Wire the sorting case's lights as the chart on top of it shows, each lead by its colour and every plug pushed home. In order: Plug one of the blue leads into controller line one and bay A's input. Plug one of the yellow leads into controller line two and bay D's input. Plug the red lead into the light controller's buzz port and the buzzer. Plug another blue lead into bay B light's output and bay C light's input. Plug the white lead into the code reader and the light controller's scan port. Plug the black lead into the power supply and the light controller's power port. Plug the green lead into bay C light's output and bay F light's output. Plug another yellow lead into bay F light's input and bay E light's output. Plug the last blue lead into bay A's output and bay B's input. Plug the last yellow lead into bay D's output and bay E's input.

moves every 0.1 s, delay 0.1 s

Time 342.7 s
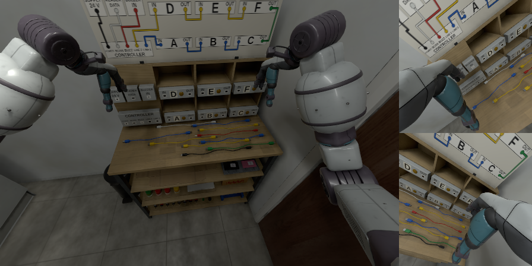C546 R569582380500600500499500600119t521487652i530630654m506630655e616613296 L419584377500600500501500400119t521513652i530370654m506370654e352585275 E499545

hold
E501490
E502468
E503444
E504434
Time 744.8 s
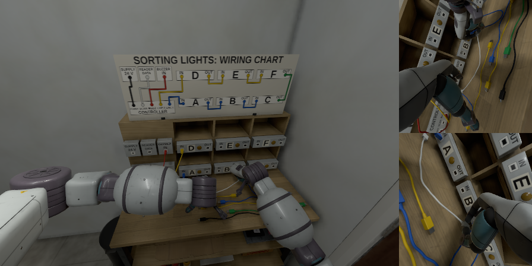C530 R564666401537588530450492586004t524539633i527573635m509555584e601653265 L499652361458588520457500410085t521514652i521371653m509446593e396589317 E500529

hold
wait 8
Ri500499500m500500501
hold
Lt500492501i500503501
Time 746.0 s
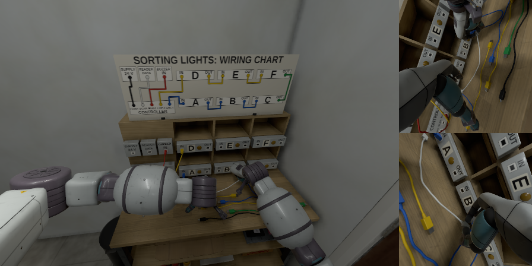C530 R564666401537588530451492587004t524539633i527573636m509555585e601653265 L499652361458588520457500410085t521514652i521371653m509446593e396589317 E500529

L501500501499500499500t500489502i500507502
L502500503499499497500t500487501i500509502
L502500504499498495500t500489500i500510500
L503500505499497493500t500490500i500508499
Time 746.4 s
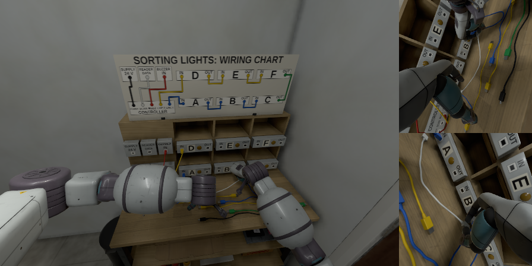C530 R564666401537588530451492586004t524539633i527573636m509555585e601653265 L500652362461590519458501409064t522499654i521383656m509446593e396590317 E500529

L504501506498496491500t500490499
L505502507498496490500t500490500i500505499e494504496
L505502508498496489500t500489500i500507500
L505501510498495488500t500489500i500509500
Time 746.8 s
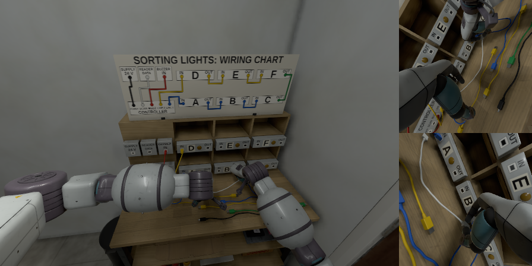C530 R564666401537588530450492586004t524539633i527573636m509555585e601653265 L503652365473595514464503407048t521487653i521392655m509446593e394592315 E500529

L505502509497495488500t500490500i500510500
L506503509497495487500t500491500i500511500
L507503508498495487500t500492500i500511500
L506503508498495488500t500492500i501511500
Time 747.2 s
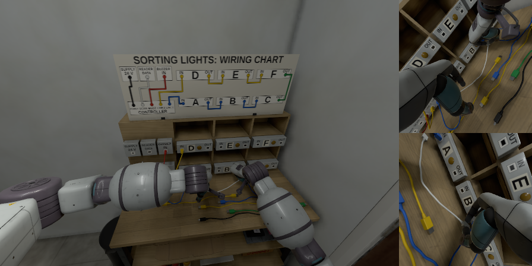C530 R564666401537588530450492586004t524539633i527573636m509555585e601653265 L506653368490599508472505404029t521475653i521405655m509446593e391596312 E500529

L506503508498495488500t500492500i501511500
L505502509498495488500t500492500i501511500e494507493
Rt500503499i500497499 L505503509498495487500t500498499i500504499
L506503509498495487500t501488497i502513497m500500497
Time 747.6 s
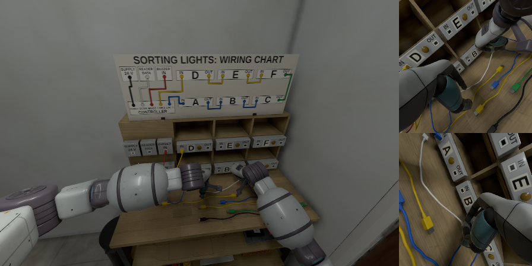C530 R564666401537588530450492586004t524540633i527573636m509555585e601653265 L509654372507600504480506402014t521466653i523417655m509446593e389600309 E500529

L506504508497495488500t500499500i500502500m500499500
L508504508498495488500m500500501
L511506510498495488500t501490498i502509498m500500499
L513511512498496489500t500501501i500499501m500500501
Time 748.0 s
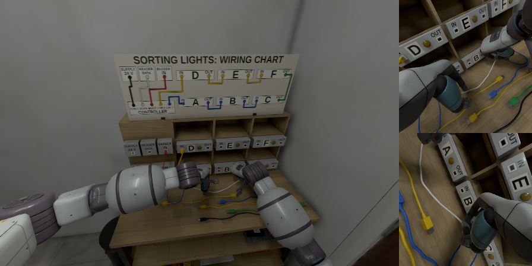C530 R564666401537588530451492586003t524540633i527573636m509555585e601653265 L514656376524597501488504401008t522462652i524423654m509446592e389606306 E500529

L515511514498496490500t501494499i501506499m500500499
L516513514499496490500t499506502i498493502m500500501e511513499
L516513514499496490500i499496501m500500501
L516514513499496491500t499505501
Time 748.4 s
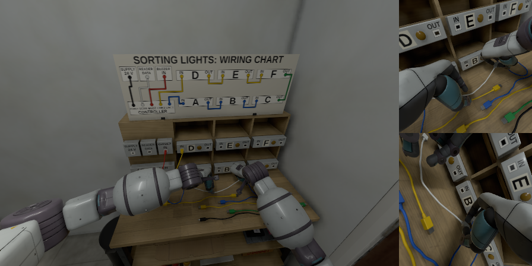C530 R564666401537588530451492587003t524540633i527573636m509555585e601653265 L521661381537593500494502400008t522462653i523421655m509446592e394611305 E500529

L515513512499496491500
L513512511499497492500
L511509509499497494500
L508506506499498495500
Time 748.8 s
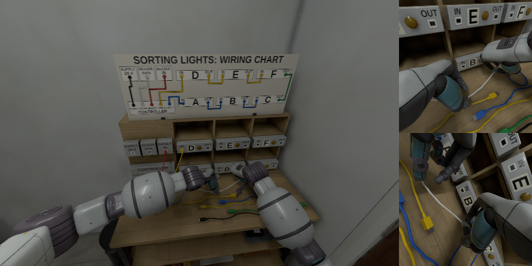C530 R564666401537588530451492587003t524540633i527573636m509555585e601653265 L527666386547588500499500400011t521464653i523420655m509446593e399617304 E500529

L505504503500499497500
L502502503500499498500
L501500501
hold
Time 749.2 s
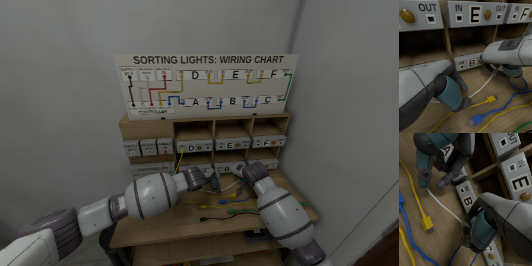C530 R564666401537588530451492587003t524540633i527573636m509555585e601653265 L529667387550587500500499400011t521464653i523420655m509446593e400618304 E500529

hold
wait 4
L501502500
L502505500
L503506499501500500500
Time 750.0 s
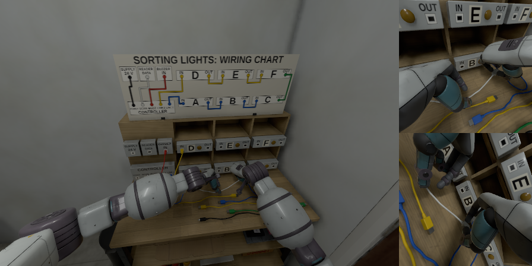C530 R564666401537588530451492587003t524540633i527573636m509555585e601653265 L529667387550586500501499400011t521464653i523420655m509446593e401619304 E500529

L504505499
L503505499
L502506499
L502507499500500501500e502500501
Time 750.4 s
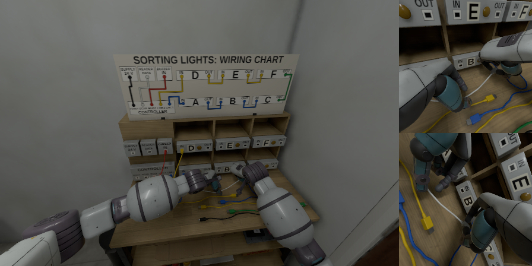C530 R564666401537588530451492587003t524540633i527573636m509555585e601653265 L530670387550586500501500400011t521464653i523420655m509446593e402621303 E500529

L502505499
L502502500
hold
hold
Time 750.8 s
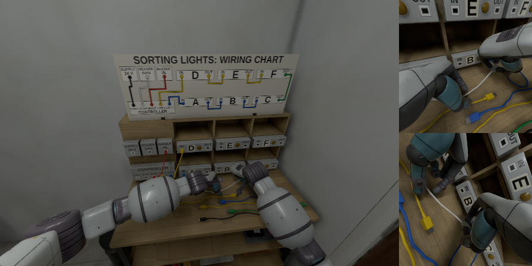C530 R564666401537588530451492587003t524540633i527573636m509555585e601653265 L531671387549587500501500400011t521464653i523420655m509446593e402621304 E500529

hold
Lt500496500i500504500
Lt500494500i501506500
Li501506500
Lt500495500i501506500
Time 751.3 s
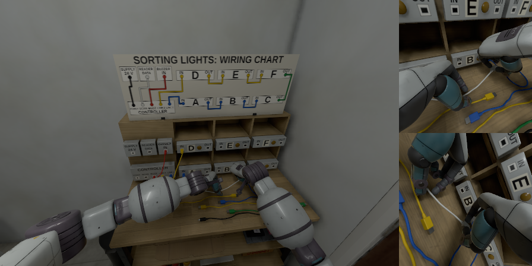C530 R564666401537588530451492586003t524540633i527573636m509555585e601653265 L531672387549587500501500400005t521460653i524425655m509446593e402621304 E500529

Lt500495500i501506500
Lt500495500i501506500
Lt500495500i501506500
Lt500495500i501506499
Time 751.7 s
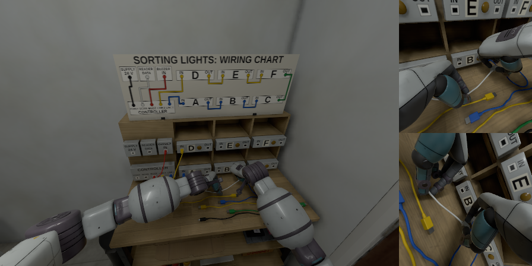C530 R564666401537588530451492586003t524540633i527573636m509555585e601653265 L531671387549587500501500400000t521455654i525431656m509446593e403621304 E500529

Lt500494499i501507498
Lt500493499
Lt500495498
Lt500490497i501511497m500500497
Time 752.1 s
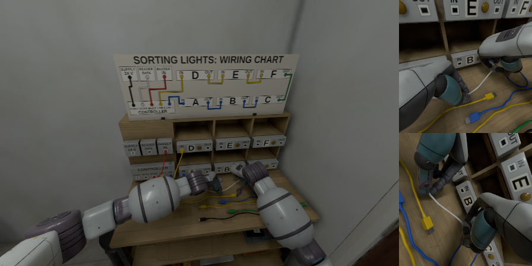C530 R564666401537588530451492586003t524540633i527573636m509555585e601653265 L531671387549587500501500400000t521452654i525432656m509446593e403621304 E500529

Lt501486495i502517495m500501496
Lt501484495m500501496
Li503516494m500500496
Lm500500496
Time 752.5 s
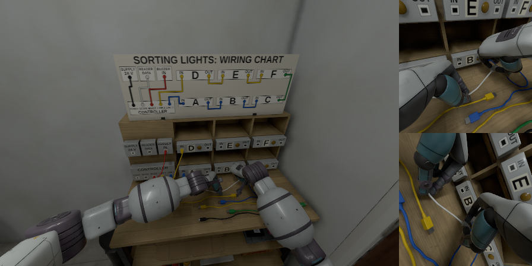C530 R564666401537588530451492587003t524540633i527573636m509555585e601653265 L531671387549587500501500400000t521454654i525433656m509446588e403621304 E500529

Lm500500496
Lm500500496
Lm500500496
Rt500502501i500499501 Lm500500496
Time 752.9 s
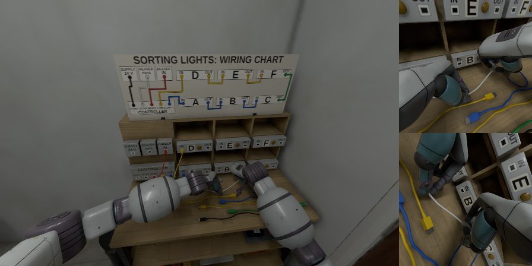C530 R564666401537588530451492587003t524540633i527573636m509555585e601653265 L531671387549587500501500400000t522453654i525433656m509446583e403621304 E500529

Rt501497507i498509511m500500502 Lt501484495m500500497
Rt500478518i495531519m500500504 Lm500499498
Rt500458519i496546515m500500506 Lm500499498
Rt499458511i498540505m500500506 Lm500498498
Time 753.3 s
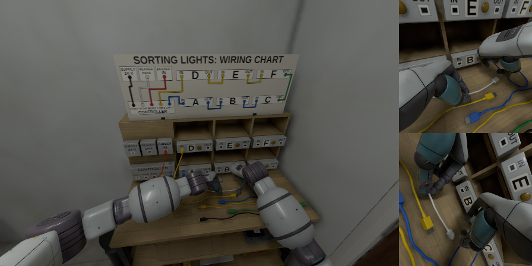C530 R564666401537588530451492587040t524518651i522604655m509555589e601653265 L531672387549587500501500400000t522453654i525432656m509445580e402621304 E500529

Rt499470501 Lm500499499
Rt498484498i500508499
Ri500506498
Ri500504499
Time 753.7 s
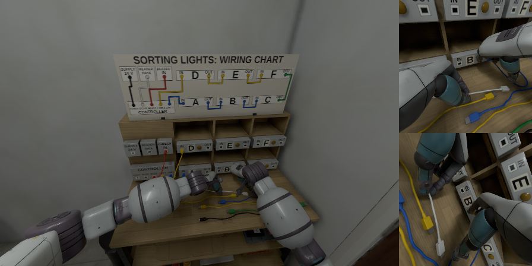C530 R564666401537588530451492586083t522487652i522627654m509555593e601653265 L531672387549587500501500400000t522453654i525432656m509444578e402621304 E500529

hold
hold
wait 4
Rt500505501i500499500
R500498499t500509501i500496501 L499499501
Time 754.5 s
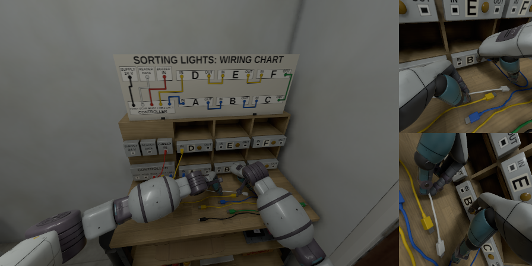C530 R564666401537588530451492586084t522488652i522629653m509555593e601653265 L531672387549587500501500400000t522453654i525432656m509444578e402621304 E500529

R500496498t500511501i500494502 L499497501
R500494498t499511500i499491501 L498495501
R501493496t499510500i499490501 L498494500
R501491495t500510500i500490500 L497494500
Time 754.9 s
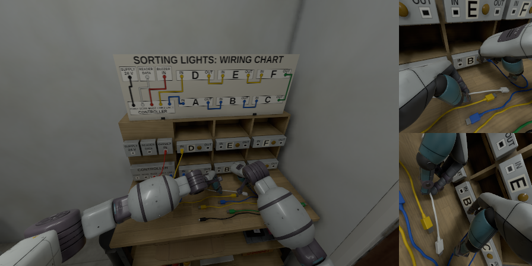C530 R564663400537588530450492586064t521502653i521618655m509555593e601653265 L531670387550587500501500400000t522453654i525432656m509444578e402620304 E500529

R501491495500502502500t500510500i500490500 L497494501
R500493495499503503500t500511500i500490500 L497494502
R499496496498505505500t500512500i500489500 L497495503
R499497497497507506500t500511500i500489500 L497496503
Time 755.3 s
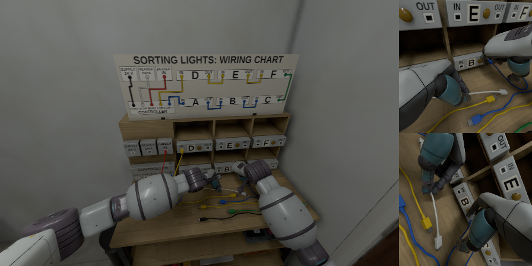C530 R564660398535590527455490589044t521515653i521605655m509555593e601653264 L529667388549587501501500400000t522453654i525432656m509444578e401619304 E500529

R499498498496508506500t500509500i500490500 L497497503
R499498498497508506500t500508500i501490500 L497497503
R500498497497508507500t500508500i501490500 L497497503
R500498496497507507500t500498500i500497500 L497497503
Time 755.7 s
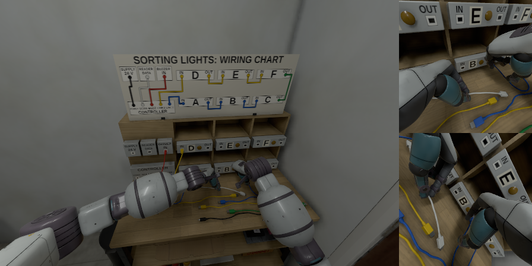C530 R563660396528594519466491594027t521526653i522592655m509555593e596655265 L528666389549587500501500400000t522453654i525432656m509444578e400618304 E500529

R499498497497507507500t500503499i500494499m500500498 L498496503
R499499497497508506500t500501500i500497500m499500500 L498496503
R499499498497508506500t500504500i501496500m500500501 L498497503
R500498498497508506500t500499500i500501500 L497498503
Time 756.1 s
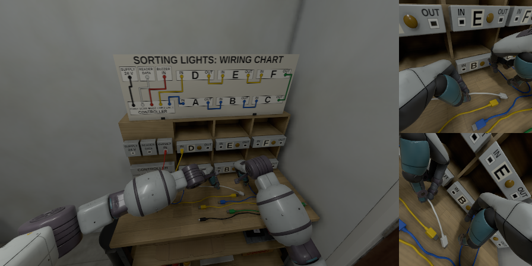C530 R563660395521597513476492597023t522527653i522588655m508554592e593656266 L527665390549587500501500400000t522453654i525432656m509444578e400617305 E500529

R500498497497508507500t500503500i500496500m500500499 L498497503
R500499496496507507500t500501500i500499500m499500500 L498497502
R499499497496507506500t500501500m499500500 L498497503
R499498497497508506500t500501500m500500501 L498497503e498495502
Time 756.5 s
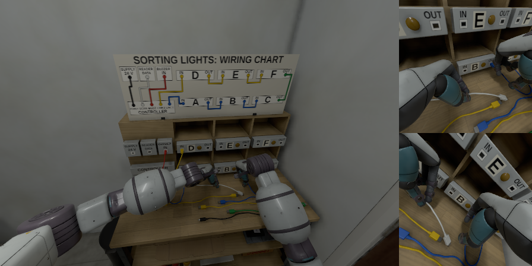C530 R562659393511599506489495599021t522529653i523586655m508554592e588657267 L526663391549587500501500400000t522453654i525432656m509444578e399616305 E500529

R499499497497508506500 L497497503
R500499497497507506500 L497497503
R500499497498505505500 L498498502
R500499498498504504500 L499498502
